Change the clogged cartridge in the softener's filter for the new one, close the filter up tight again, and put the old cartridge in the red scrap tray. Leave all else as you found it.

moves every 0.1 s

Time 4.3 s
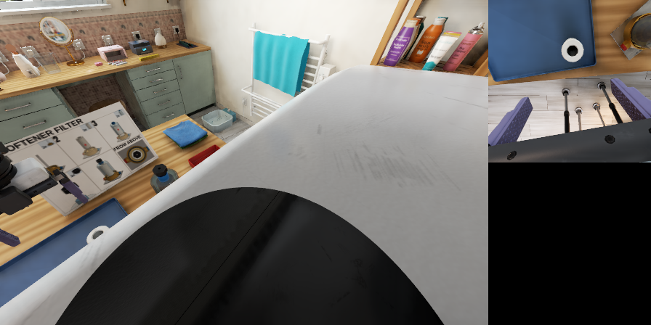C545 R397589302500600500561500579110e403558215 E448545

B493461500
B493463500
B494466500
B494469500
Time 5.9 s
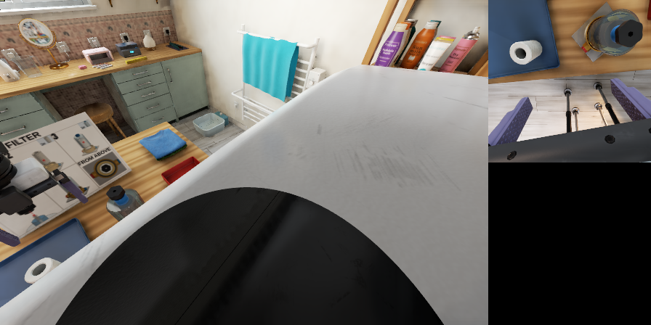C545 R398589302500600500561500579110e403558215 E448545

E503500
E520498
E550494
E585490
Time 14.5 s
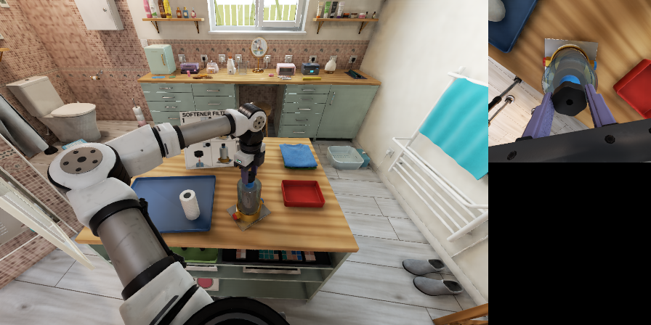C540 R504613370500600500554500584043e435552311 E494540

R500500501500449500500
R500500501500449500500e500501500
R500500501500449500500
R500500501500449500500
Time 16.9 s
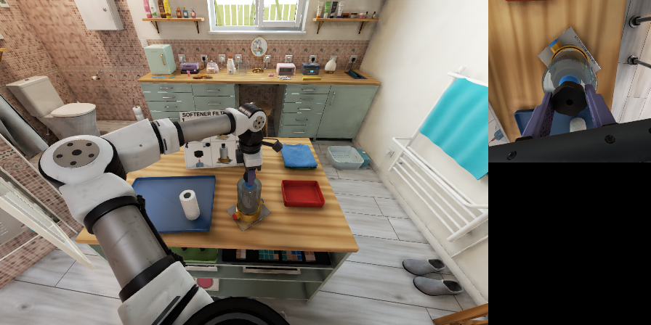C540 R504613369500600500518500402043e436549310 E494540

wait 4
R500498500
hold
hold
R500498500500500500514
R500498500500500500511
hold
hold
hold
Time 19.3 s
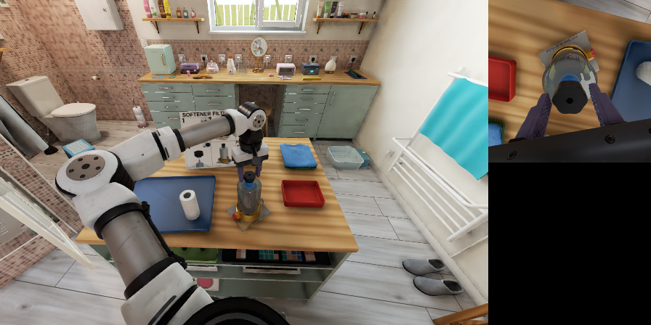C540 R504613369500600500405500469054e434558312 E494540

R500501500500555500500
R500500500500555500500
R500500500500555500500
R500500500500555500500
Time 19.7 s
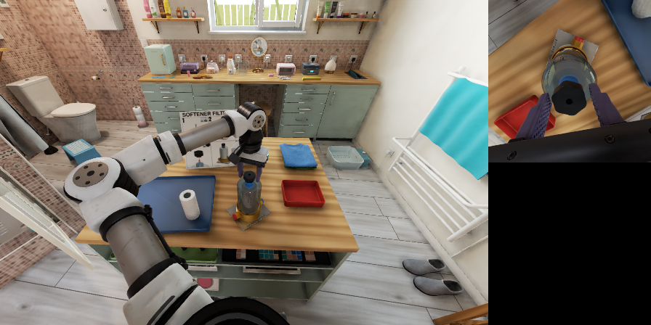C540 R504613369500600500410500544054e434563313 E494540

R500500500500555500500
R500500500500555500500
R500500500500555500500
R500500500500555500500e500512502
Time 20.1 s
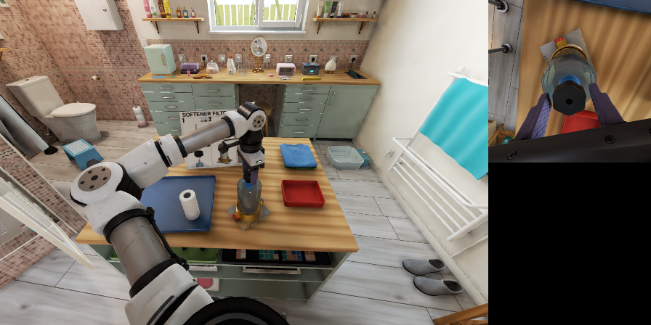C540 R504613370500600500467500594054e434566314 E494540

R500500500500555500500
R500501500500555500500e500503501
R500500500500555500500e499491498
R500500500500555500500
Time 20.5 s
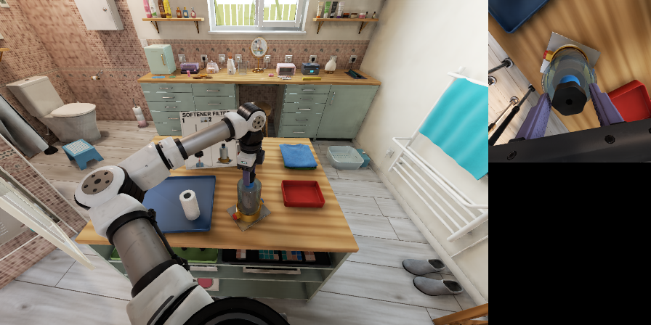C540 R504613370500600500543500590054e434568314 E494540

R500500500500555500500
R500500500500555500500
R500500500500555500500
R500500500500554500500e500494499
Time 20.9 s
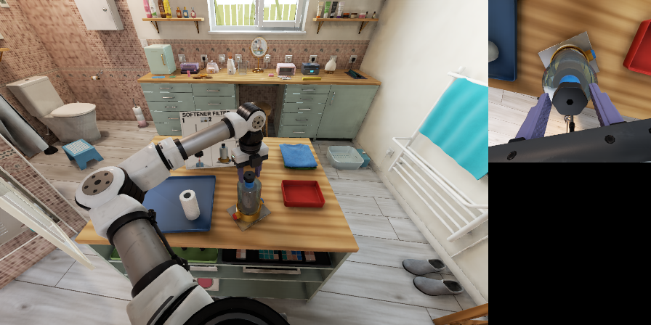C540 R504613369500600500594500535054e434570315 E494540

R500500500500553500500e500489498
R500500500500545500500
R500500500500532500500
R500500501500518500500
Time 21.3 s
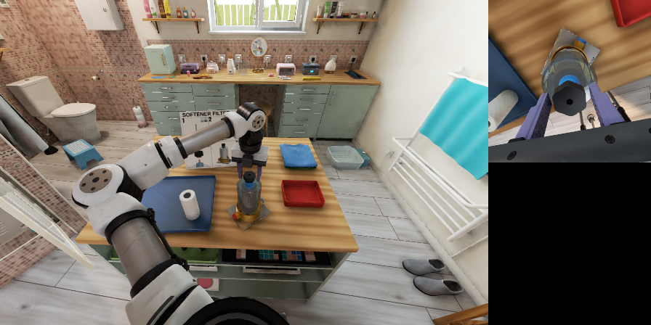C540 R504613369500600500596500473054e434568314 E494540

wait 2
R500500500500500500500
R500500500500500500460
R500500500500500500460
R500500500500500500460
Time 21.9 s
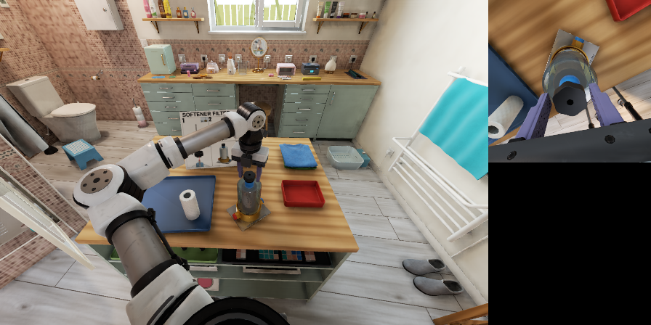C540 R504613369500600500594500467054e434568314 E494540

hold
hold
R500500500500500501460
R500500500500500501490
R500500500500500500490
R500500500500500500490
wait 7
R500501500
hold
hold
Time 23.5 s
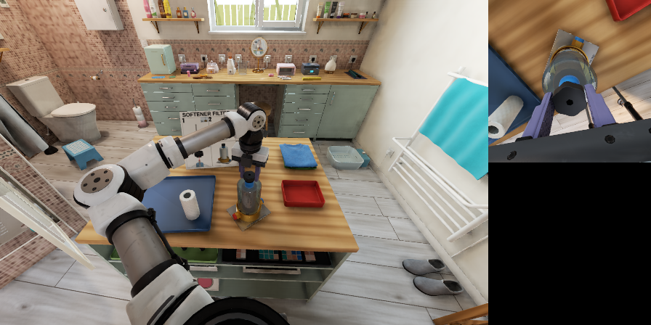C540 R505613369500600500594500467043e434568315 E494540

R500501500500494500500
R500501500500487500500
R500501500500475500500
R500500500500463500500
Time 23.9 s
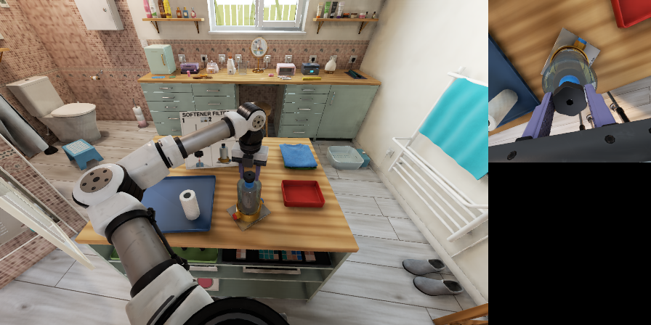C540 R504613370500600500599500484043e434567314 E494540

R500500499500452500500
R500500499500447500500
R500500499500444500500
R500500500500443500500
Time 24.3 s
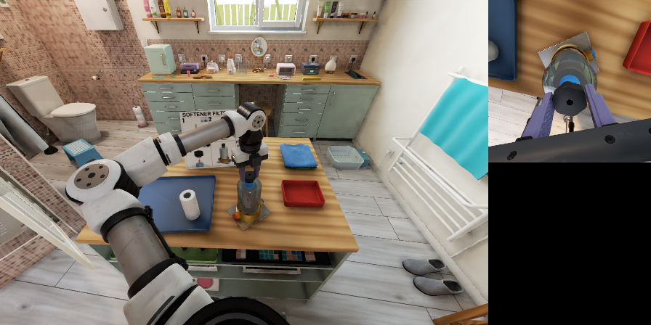C540 R504613370500600500585500553043e434563313 E494540

R501500500500443500500
R501500500500443500500
R501500500500443500500
R501500500500442500500
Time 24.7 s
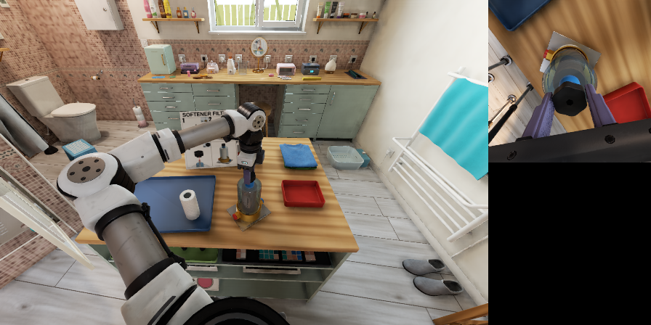C540 R504613370500600500521500598043e434558312 E494540

R501500500500442500500
R501500501500443500500
R501500501500443500500
R501499501500443500500
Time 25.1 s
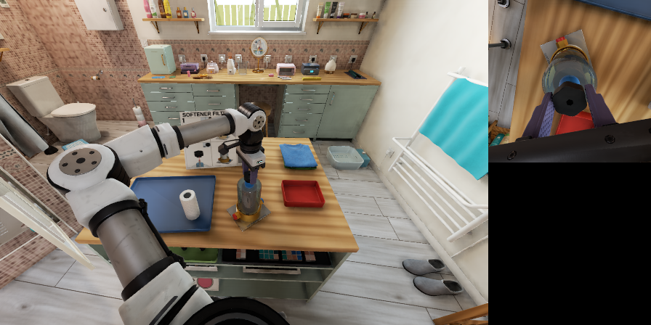C540 R504613370500600500443500583043e435553311 E494540

R501499501500443500500
R501499501500443500500e501500500
R501499501500442500500
R500499501500442500500e500500501
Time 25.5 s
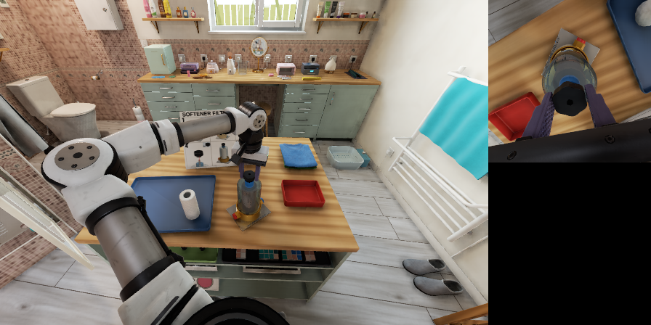C540 R504612369500600500401500516043e436550310 E494540

R500499501500443500500e499504502
R500499501500443500500
R500499501500443500500e501497499
R500499501500442500500e499502500
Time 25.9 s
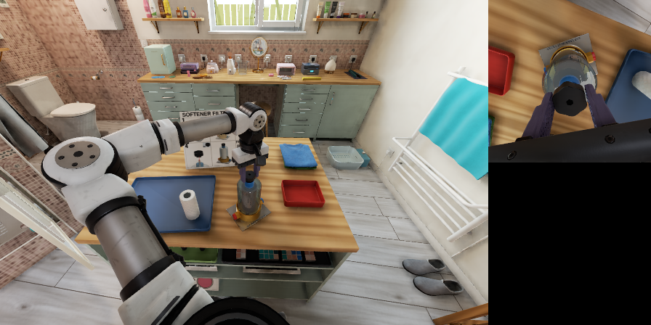C540 R504612369500600500420500440043e436549311 E494540

R500499501500442500500
R499499501500444500500e501495498
R499499501500449500500e498503500
R499498500500455500500
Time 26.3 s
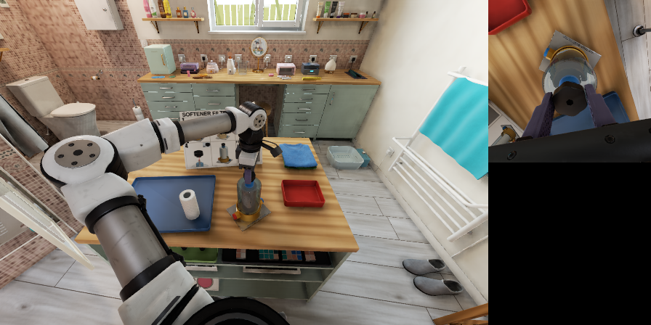C540 R504612369500600500484500401043e436550311 E494540

R499498500501467500500e499499499
R499498500501479500500
R499498500500490500500
hold
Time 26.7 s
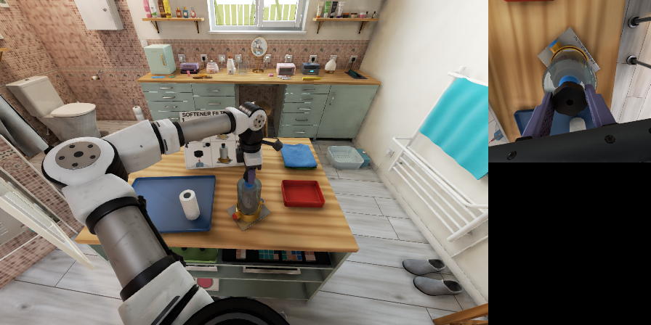C540 R504612369500600500518500402043e436550310 E494540

hold
R499498500501500500514
R499498500501500500512
hold
hold
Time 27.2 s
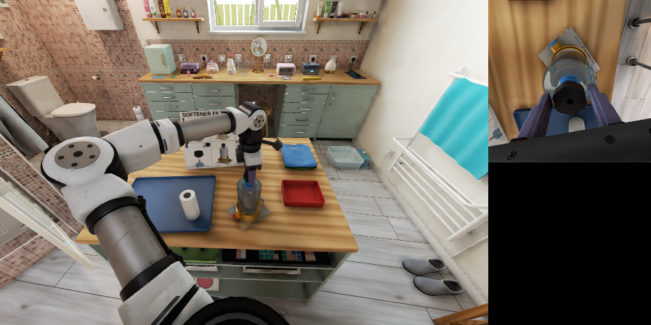C540 R504612369500600500519500402055e436550310 E494540

hold
hold
R500501500500502500500
R500500500500508500500
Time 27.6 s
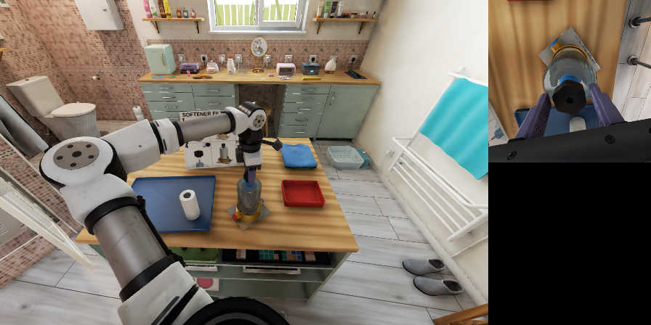C540 R504612369500600500517500401055e436549310 E494540

R500500500500516500500
R500500500500530500500
R500500500500542500500
R500500500500551500500
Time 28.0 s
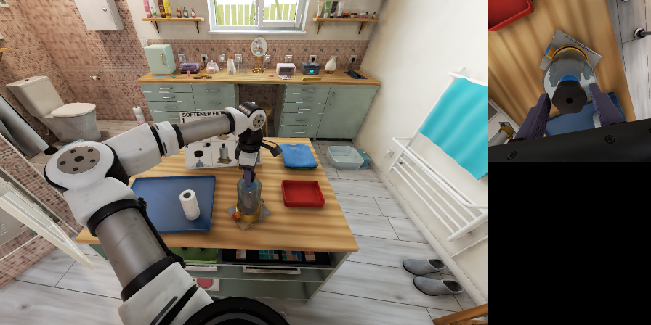C540 R504612369500600500471500404055e435552311 E494540

R500501500500554500500
R500501500500555500500
R500500500500555500500
R500500500500555500500e499515504
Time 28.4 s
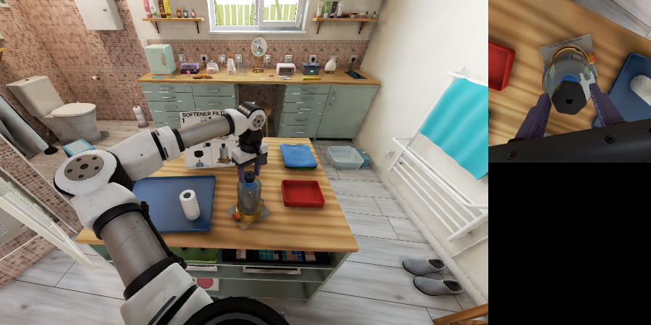C540 R504612369500600500412500452055e434557312 E494540

R500500500500555500500
R500501500500555500500
R500500500500555500500
R500500500500555500500
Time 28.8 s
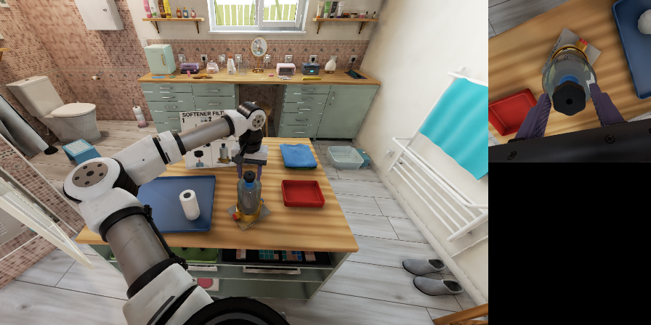C540 R504612369500600500404500527055e434562313 E494540

R500500500500555500500
R500501500500555500500
R501500500500555500500
R501500500500555500500
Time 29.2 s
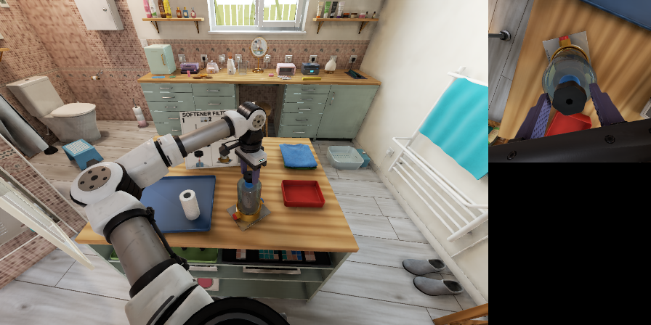C540 R504612369500600500450500587055e434566314 E494540

R500500500500555500500e500512502
R500501500500555500500e500508501
R500501500500555500500e499494498
R500500500500555500500
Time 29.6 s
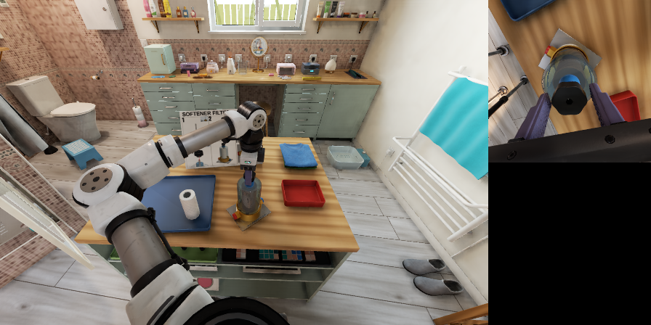C540 R504612369500600500515500599055e434567314 E494540

R500499500500555500500
R500501500500555500500
R500501501500555500500
R500500500500555500500e500498500
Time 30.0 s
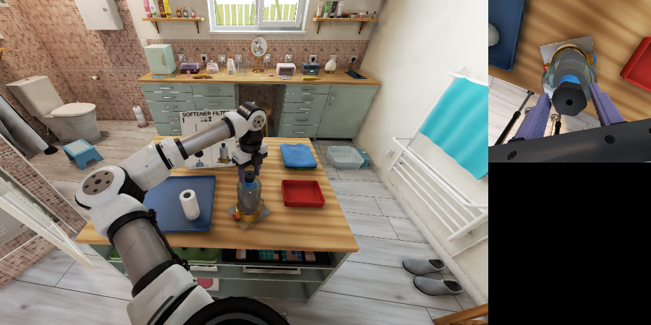C540 R504613370500600500586500552055e434569315 E494540

R500500500500554500500e500490498
R500500500500553500500
R500500500500550500500
R500499500500538500500
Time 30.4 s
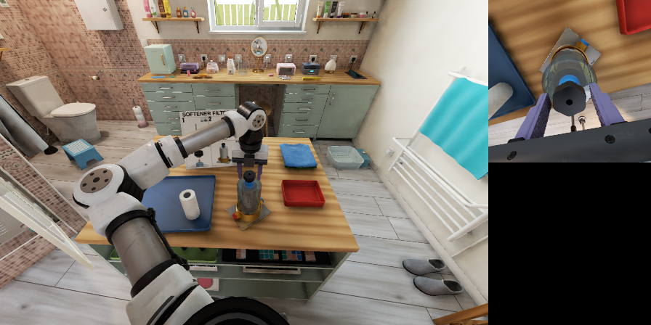C540 R505612369500600500599500490055e434567314 E494540

R500500500500525500500
R500500500500512500500
hold
hold
R500500500500500500460
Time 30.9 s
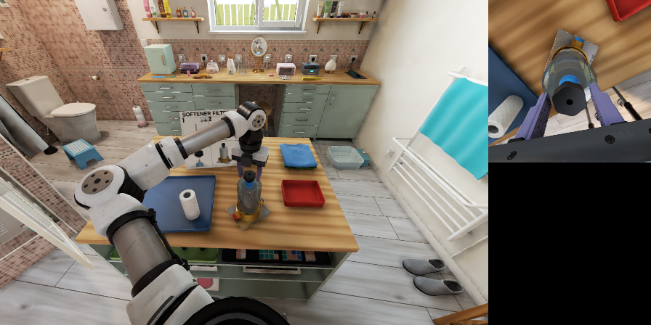C540 R504612369500600500595500467055e434568315 E494540

R500500500500500500460
R500500500500500500460
R500500500500500500460
R500500500500500500490
R500500500500500500490
R500500500500500500490
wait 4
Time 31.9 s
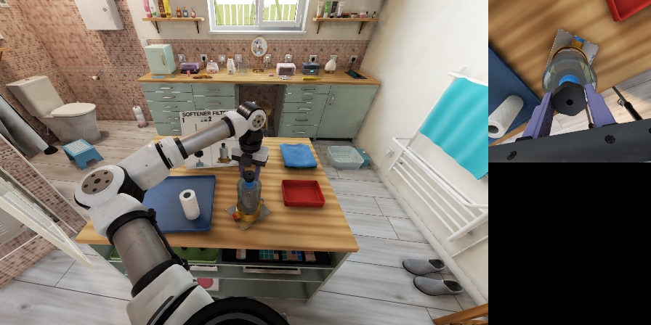C540 R504612369500600500594500467043e434568315 E494540

R500500500500495500500
R500500500500487500500
R500500500500474500500
R500500500500463500500
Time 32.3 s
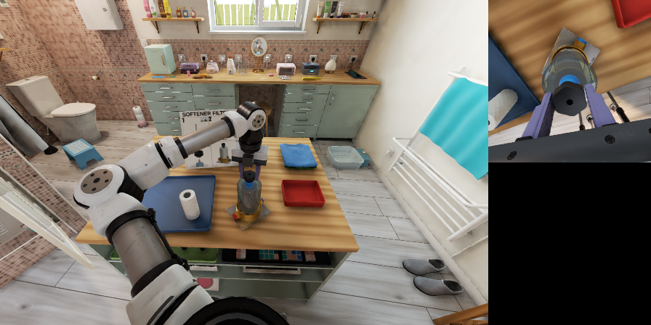C540 R504612369500600500598500479043e434568314 E494540

R500500500500453500500
R500500500500447500500
R500500500500444500500
R500500500500443500500
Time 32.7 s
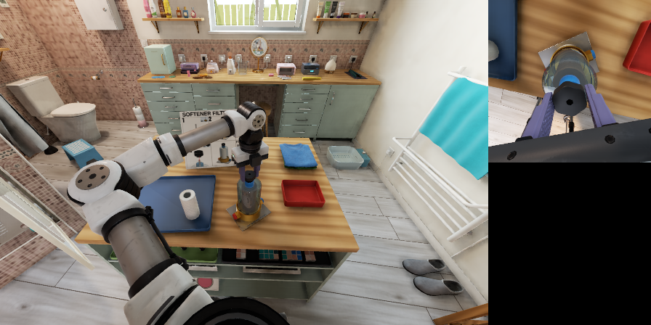C540 R504612370500600500585500553043e434564314 E494540

R500500500500442500500
R500500500500442500500
R500499500500443500500
R500499500500443500500
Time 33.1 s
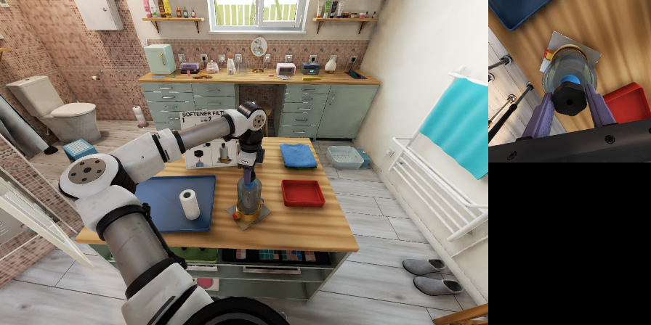C540 R504612370500600500520500598043e434559313 E494540

R500499500500443500500
R500499500500443500500
R500499500500443500500
R500499500500442500500
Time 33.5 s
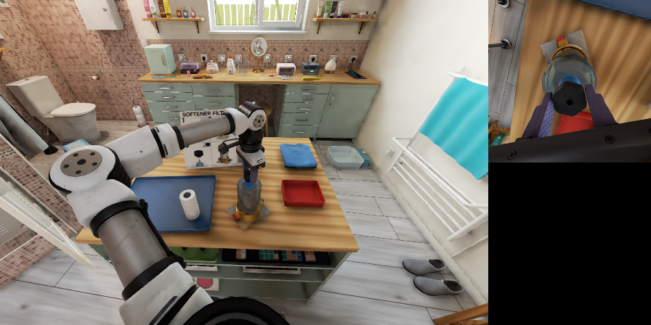C540 R504612369500600500452500588043e435554311 E494540

R500499500500442500500
R500499501500443500500
R500499501500443500500e500500501
R500499501500443500500e499504501
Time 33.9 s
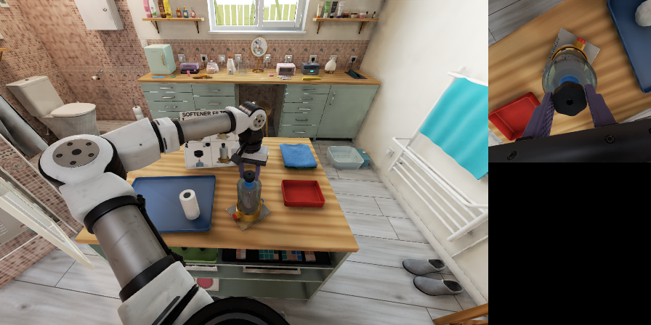C540 R504612369500600500401500516043e436549310 E494540

R500499501500443500500e500501500
R500499501500443500500e499503500
R500499500500442500500
R500499500500442500500e500496499
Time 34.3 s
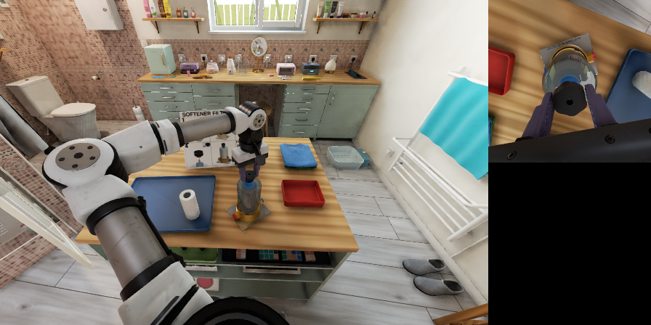C540 R504612369500600500420500440043e436550310 E494540

R500499500500443500500e499502501
R500499500500444500500
R499498500500448500500e502494498
R499498500500455500500
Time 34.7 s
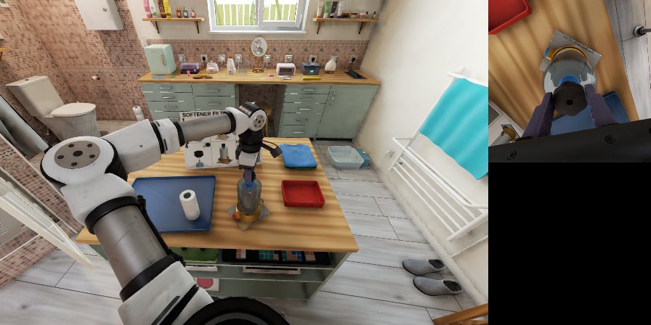C540 R504612369500600500485500401043e436549310 E494540

R499498500500467500500
R499498500500479500500
R500499500500490500500
hold
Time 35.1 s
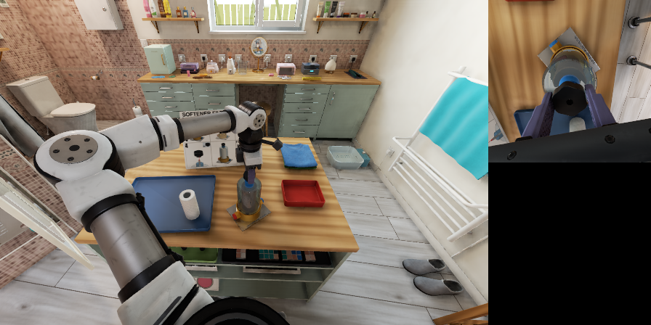C540 R504612369500600500519500402043e437546309 E494540

hold
R499499500500500500514
R499499500500500500511
hold
hold
